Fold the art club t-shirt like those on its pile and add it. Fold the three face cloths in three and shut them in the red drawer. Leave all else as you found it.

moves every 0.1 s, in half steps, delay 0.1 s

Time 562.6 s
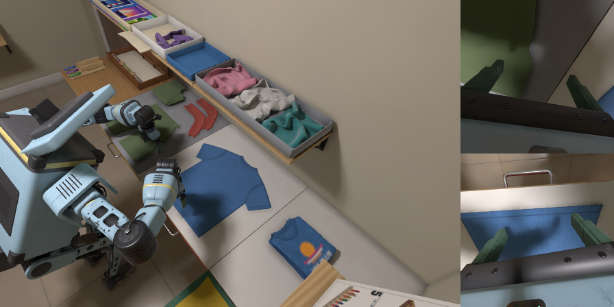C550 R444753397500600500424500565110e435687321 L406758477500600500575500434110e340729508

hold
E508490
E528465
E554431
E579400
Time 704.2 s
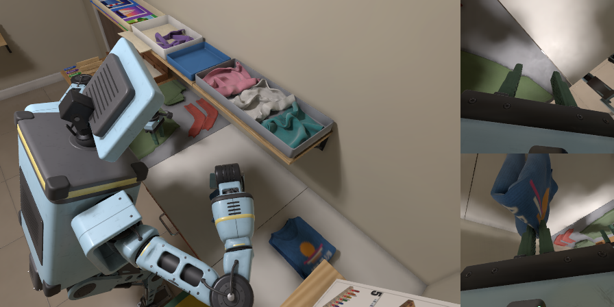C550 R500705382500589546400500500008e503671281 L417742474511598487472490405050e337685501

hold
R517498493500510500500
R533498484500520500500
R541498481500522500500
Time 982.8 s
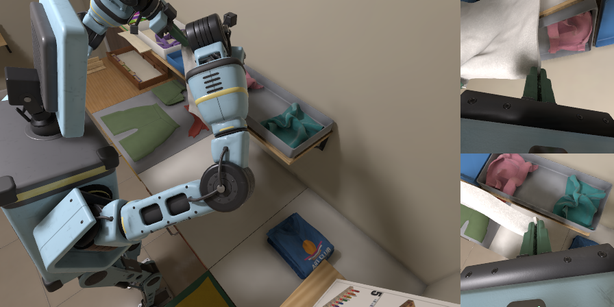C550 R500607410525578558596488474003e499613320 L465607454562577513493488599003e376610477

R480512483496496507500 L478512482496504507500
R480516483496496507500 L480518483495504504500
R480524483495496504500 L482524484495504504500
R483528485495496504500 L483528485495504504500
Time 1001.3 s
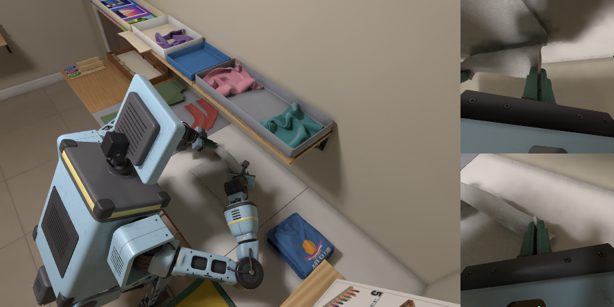C550 R525750429528560575596486475003e517734313 L489750473579560513495485599003e378731501

R532500521500496493500 L530500524506504499500
R532500523500496493500 L530498527506504499500
R533500526500496493500 L529498529506502499500
R533500526 L531500530507502497500
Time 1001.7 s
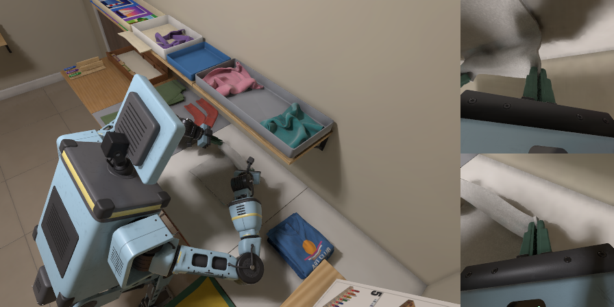C550 R532750434529559575596481478003e518733317 L496749479579559513497482598003e381730500

R536500526501498496500 L531500530507504497500
R537500524500496493500 L531500530506504499500
R530500520 L524500525506502499500
R522500514501500496500 L520500518
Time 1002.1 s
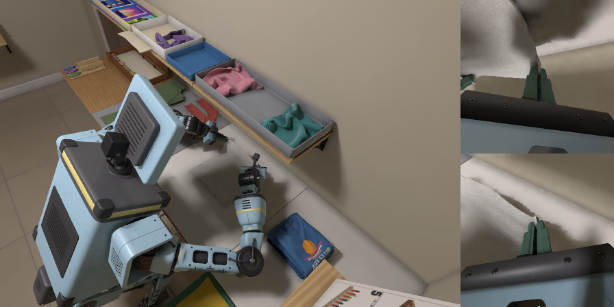C550 R539750440529558576595478480003e518733322 L502749485581558514499478598003e384729499

R512500508 L510500511503500499500
hold
hold
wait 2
R495496492499498497500 L492496495503500499500
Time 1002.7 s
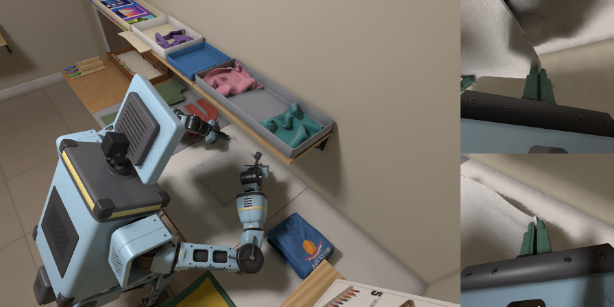C550 R541750442530557577595477480003e518733324 L504749486581557514500476597003e386729498

R485490486502498494500 L484492487506502499500
R478488479501496491500 L476488482509504497500
R473488473500496488500 L469488478510504495500
R469490470503496488500 L467492474510504495500
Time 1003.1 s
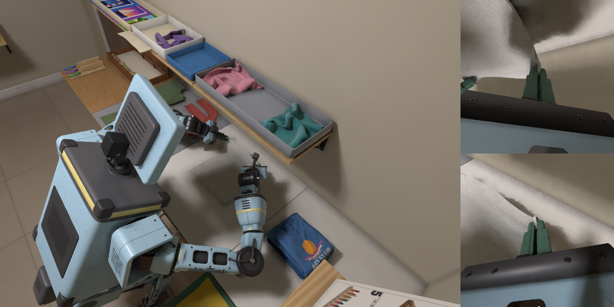C550 R539748440530555578595473482003e518733321 L502748484582555515501473596003e384729499

R469494470503496488500 L468494477512504496500
R470502469503496488500 L468500477513504494500
R470506469504496486500 L466506475512504493500
R470512469504496486500 L467512474512504493500
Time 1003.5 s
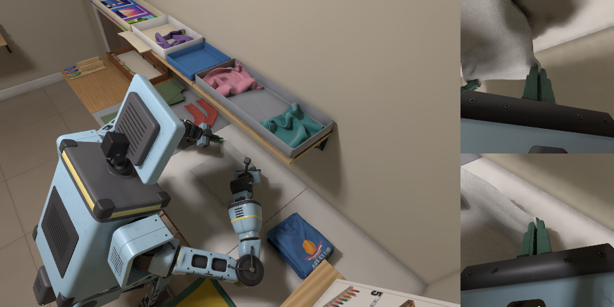C550 R532747434533550580592465484003e517733314 L495746478585550517503464593003e378730501

R470514469503496485500 L466514475513504492500
R472516470503496488500 L468518477510502495500
R473520473502498489500 L469520478509502497500
R475524476 L473522480507500497500
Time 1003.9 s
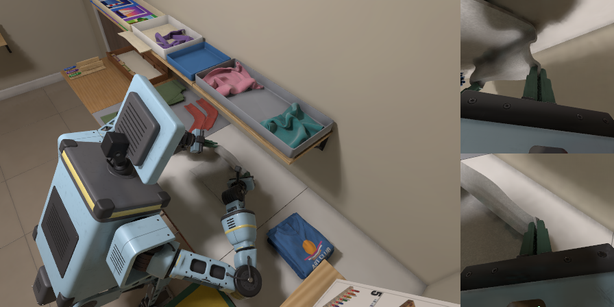C550 R525749428534544583589457486003e515736306 L488749472588544518504457590003e373734501

R476528478501500496500 L473526483
R481524481 L478522486503500499500
R487520484499500497500 L485518490
L491512496
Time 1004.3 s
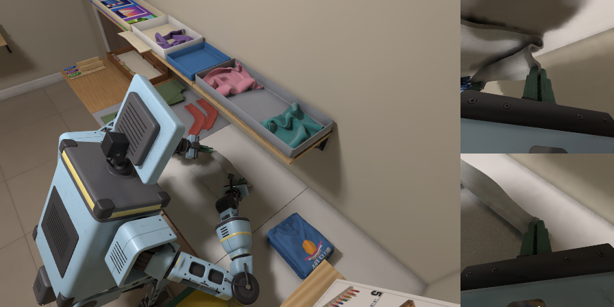C550 R520755423535542584588454486003e513739301 L483754468589542518504454589003e369738500

R501504496
L499502502502498501500
hold
hold
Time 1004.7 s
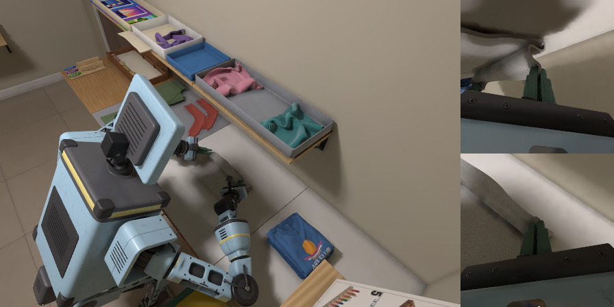C550 R519756423535542584588454486003e512740301 L482755467589542518504454588003e369739500

hold
R504494501 L501494506
R508488503499502502500 L506486509499498502500
R513480506498502503500 L511482512496498502500
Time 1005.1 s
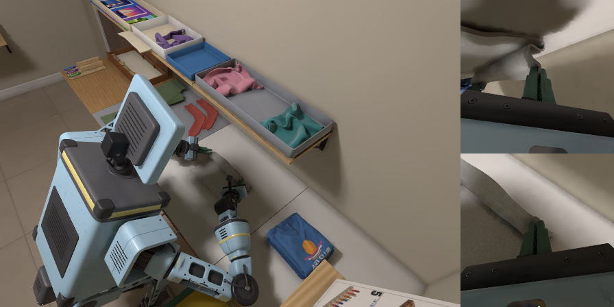C550 R519755423535542584588454486003e512739301 L482755468589542519503453588003e369739500

R516476508497504505500 L513480513495496504500
R518474512496504507500 L515476517495496504500
R519474515496504507500 L519474519494496506500
R523478515496504507500 L522476521492496505500
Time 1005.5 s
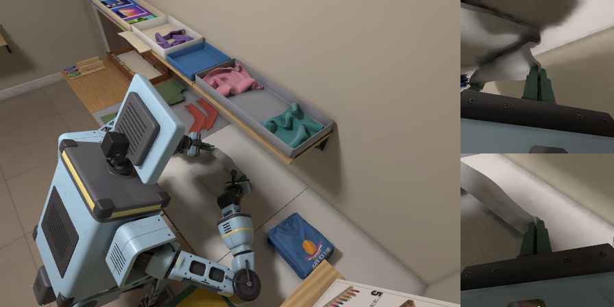C550 R522750425535545582590458485003e514737304 L485750470587545518503457590003e372735501

R523482515496504507500 L522482521492496505500
R525488516496504507500 L522488521492496505500
R525492516496504507500 L522494521494496506500
R527498517497504508500 L524498522495498504500
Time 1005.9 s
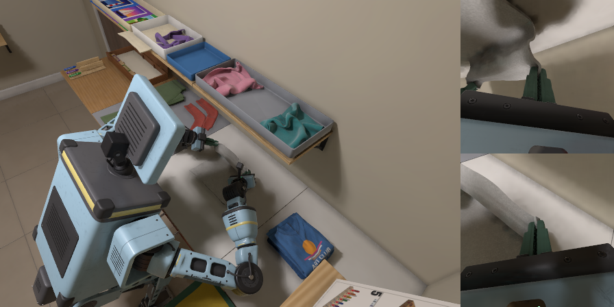C550 R527747429534549580591462484003e516734309 L490747474585549518502463593003e375732501

R530504517 L527504525496498502500
R534512522498502503500 L530510527496498502500
R534516525498502503500 L530514527496498502500
R532518521499502504500e504494519 L529516526496498502500
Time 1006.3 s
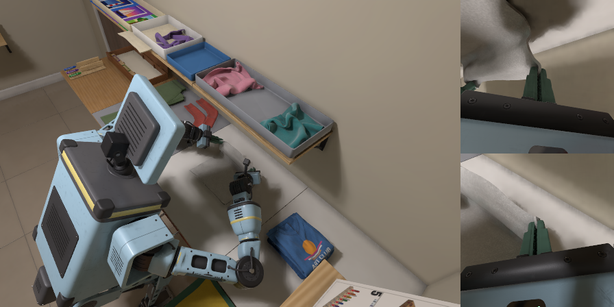C550 R533748434533551579593466484003e517733314 L496748479584551517502466594003e379731500

R526518515498502503500e506486513 L521518523496498502500
R516518508e505490508 L511516512
R506518502498498499500 L503518507502500501500
R499516494499496497500 L496518499504502501500
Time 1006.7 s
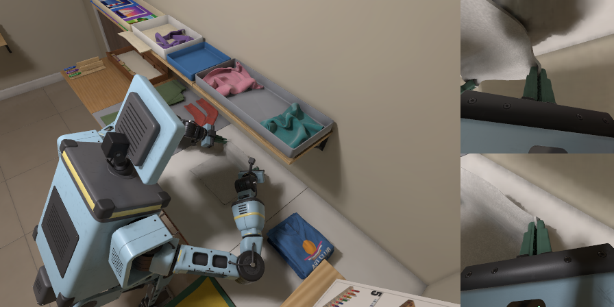C550 R537752437532553579593468484003e518732317 L500752482584552516502468595003e382732499

R495516490499496494500e499494487 L491518496506504499500
R490518486499498494500e500488481 L484518492506504499500
R485518483499496494500 L479520489504504501500
R478520476497496493500 L472520484506504502500
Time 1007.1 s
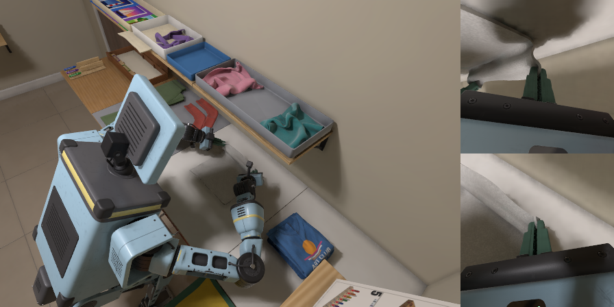C550 R535756435531551580592464487003e518731314 L497756480585551515505464593003e379734499

R474518471497496493500 L470520480507504500500
R474518471499498494500 L468518479506502499500
R474518471499498494500 L470516480504502501500
R476514475 L472514484504502501500
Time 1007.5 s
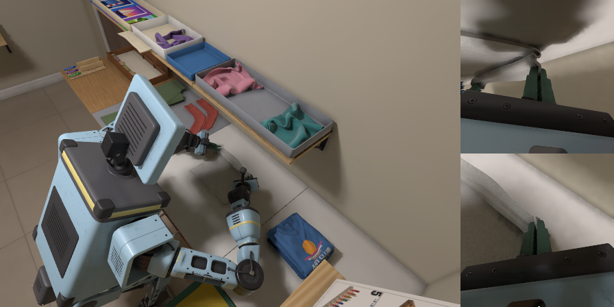C550 R529759431531550581591461490003e517733310 L492759476585550514508460592003e375736500

R483512479499498497500 L477510487
R493506486 L484508495502500501500
L493504500
hold
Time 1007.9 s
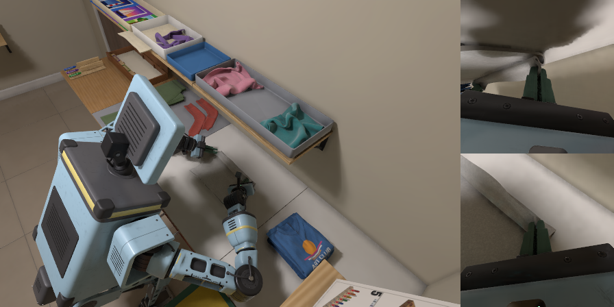C550 R526761427530550581591459491003e516734306 L488761473586549514509459591003e372738500

hold
R502502497 L498500503
hold
R501500496 L496500502
R501500496498502499515 L496500499502498501504
R501500496498502499504 L496500499
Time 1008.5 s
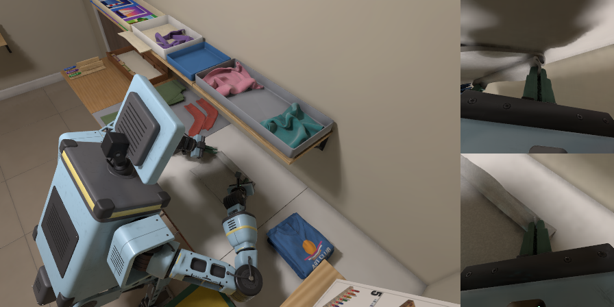C550 R525761427530550581591459491004e515734306 L488761473586550514509459591004e372738500

R498500496 L495498497501498503505
R495498497 L494498494
R493498496500502500506 L495498492500500500500
R492500495 L494500494
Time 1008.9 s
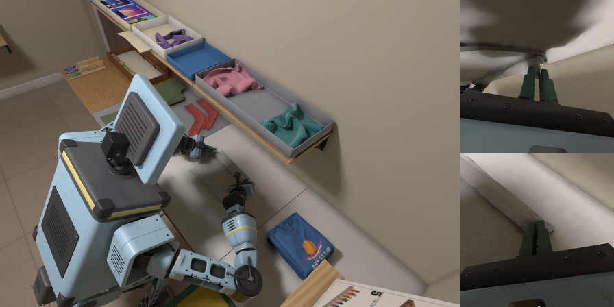C550 R525761427531550581591459491004e515734305 L487760472585551515508458591009e372737500

R493500493499500502507 L492498495498500499507
R493498493501500503500 L490498493497498501500
R492498490501502503504 L489498495497498501504
R492498487 L489500495
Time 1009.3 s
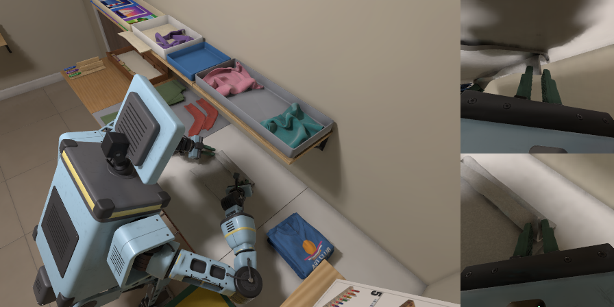C550 R523761425531550580591460490016e515734304 L485760471585550515508459591016e371738500

R492498487501502503504 L487500494497498498504
R490496486501502506500 L484498492493496500500
R490496482501504510503 L481496492491496503503
R490494479498508513500 L478492493488494504500
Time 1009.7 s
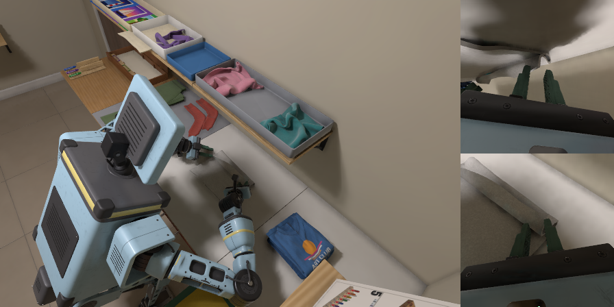C550 R521760422531551580592462488024e515734302 L482760470585551515506462592024e369738500

R489492476497508515504 L476492494485492505504
R491488473499508516500 L473492494485492505500
R488488471499508516505 L474492493485492505505
R487490472499508516500 L477490492485492505500
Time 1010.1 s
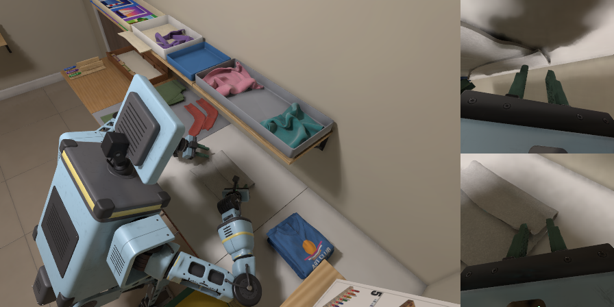C550 R519758417530555578595472483031e514731298 L477758468582555514502472596031e366737501

R488490478499508516500 L478490493485492505500
R493494488 L486494496491494503500
hold
R500502500499500502500
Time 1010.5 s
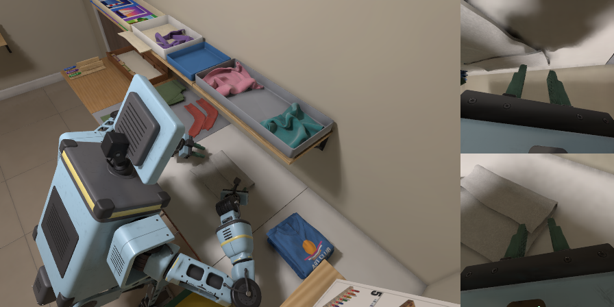C550 R517756412528558576596482478036e513729294 L473756467580559513497482598036e365736501

hold
hold
R494496494499506509500 L493498496489494502500
R490494489499514521500 L488494490480486506500
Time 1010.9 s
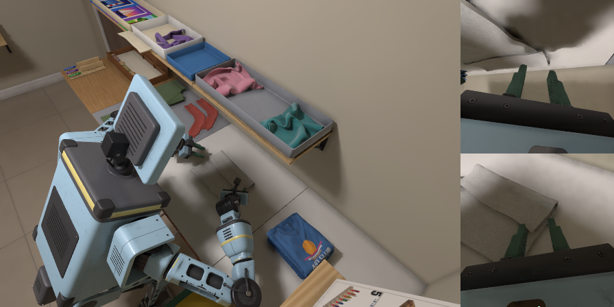C550 R517756412528559576596483478036e513729294 L473756467580559513497482598036e365736501

R488494485497520527500 L484494487476480508500
R490496486497522527500 L486494489473478509500
R489496488498522529500 L485496490471478508500
R489494488498522529500 L485496490473478509500
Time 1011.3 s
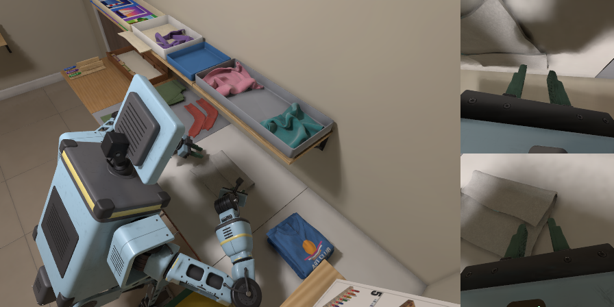C550 R515755410527565571594499466036e514728295 L470755465575565512485499599036e367736501

R489494488496522528500 L486494489473478509500
R489496488496522528500 L489492488473478509500
R489496488498522529500 L489496488473478509500
R489496488499522528500 L490496489473478509500
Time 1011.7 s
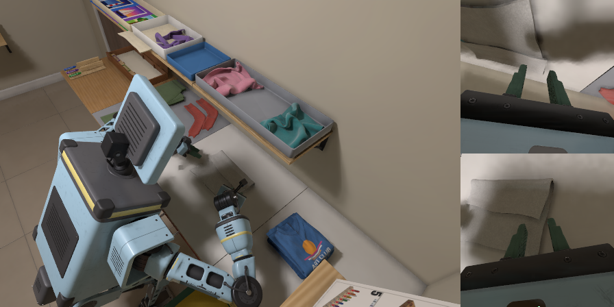C550 R512754407523572565585518450036e514728296 L467754462569572510468517593036e369736501

R489496488497522527500 L490496489473478509500
R489496491496522528500 L489496491473478509500
R488496492498522529500 L489498491471478508500
R488496492498522529500 L490496489471478508500
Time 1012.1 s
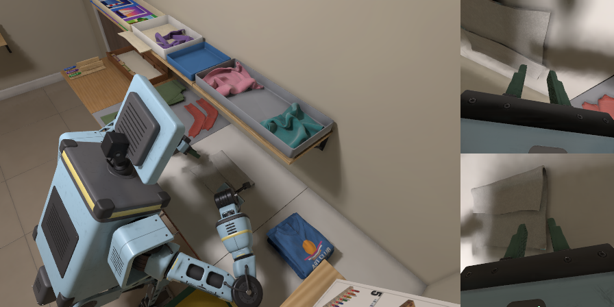C550 R510753404518578561570533437036e515727297 L464753460563578506452533581036e372737500

R489498491498522529500 L490496489473478509500
R491500492496522528500 L494496491473478509500
R493500493496522528500 L495498490473478509500
R492498495499522528500 L495498490473478509500
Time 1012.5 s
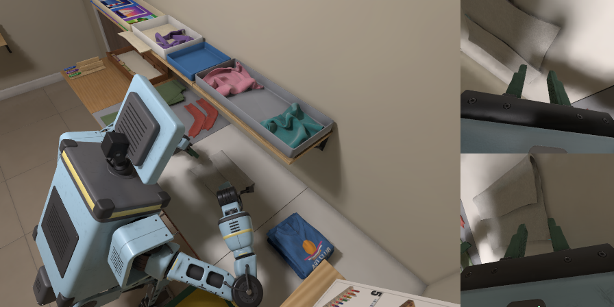C550 R507753403510582557549545426036e515727298 L463752458558582499437545563036e373738500

R493500493497522527500 L495498490475478510500
R493500493494524524500 L494500491477476509500
R492502495493524522500e505492508 L494504491481476511500
R492502495492526519500 L495504492482474512500
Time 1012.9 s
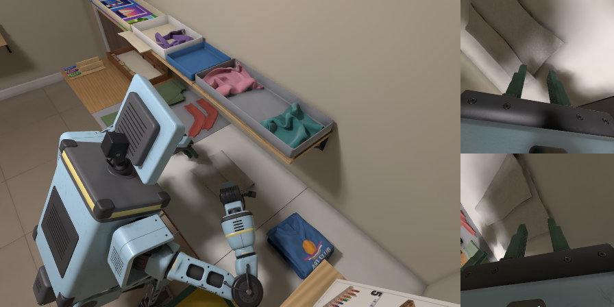C550 R506753401503585553526550418036e515727299 L461752456553585493425551542036e375739499

R494502494491526518500 L495502492484474513500
R494504494490526520500 L495502492484474513500
R492506495491526518500 L495506492484474513500
R491504496491526518500 L495506492484474513500
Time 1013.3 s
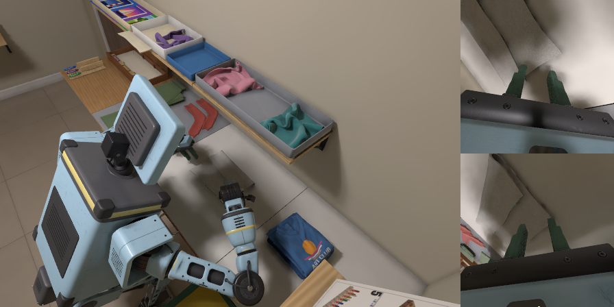C550 R504753400500588547502547412036e516726301 L460753454546588491414547519036e378740498

R491504496490526520500 L497506491484474513500
R492506497490526520500 L497506491482474512500
R491508499491526518500 L497508491482474512500
R491508499491526518500 L497508491484474513500
